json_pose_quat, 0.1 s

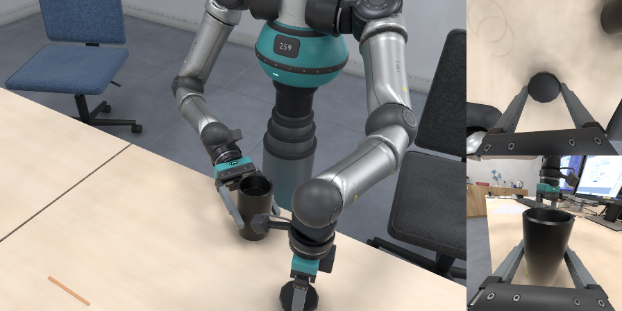R 428 127 56, 55 81 -21, 83 -56 0, 69. L 530 272 29, 0 0 -100, -97 -26 0, 66. Camera 958 402 689, -66 -42 -63, -53 85 0
{"right": {"position": [0.428, 0.127, 0.056], "rotation": [0.294, -0.686, -0.365, -0.556], "gripper": 0.069}, "left": {"position": [0.530, 0.272, 0.029], "rotation": [0.001, 0.792, -0.610, 0.000], "gripper": 0.066}}

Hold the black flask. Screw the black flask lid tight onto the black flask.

{"right": {"gripper": 0.059}, "left": {"gripper": 0.056}}
